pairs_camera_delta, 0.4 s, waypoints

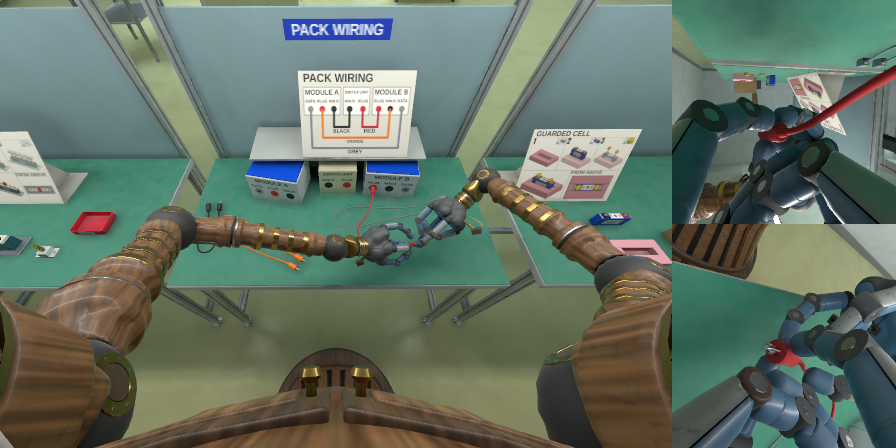R 288 60 865, -67 71 23, -71 -70 9, 0, tips 0 35 115, 21 0 181, 0 -8 140, -14 -5 181. L 249 68 864, 90 -1 43, -43 -13 89, 0, tips 0 -35 115, 25 0 179, 0 8 139, -25 0 179. Base. Head 0 56. Camera 878, 0 -55 -83

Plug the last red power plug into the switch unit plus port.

R: position x=+1 y=-1 z=+0 rotation rx=+0.0 ry=-0.1 rz=+0.0 thumb thumb_x=+0 thumb_y=+0 thumb_z=+7 index index_x=-6 index_y=+0 index_z=-3 middle middle_x=+0 middle_y=-8 middle_z=-12 ring ring_x=+6 ring_y=+1 ring_z=-4 | L: position x=+5 y=+0 z=+2 rotation rx=-0.1 ry=+0.0 rz=+0.1 thumb thumb_x=+0 thumb_y=+0 thumb_z=+7 index index_x=-1 index_y=+1 index_z=+1 middle middle_x=+0 middle_y=+8 middle_z=-12 ring ring_x=+0 ring_y=+1 ring_z=+2 | base forward=+0 left=+0 turn_left=+0.0
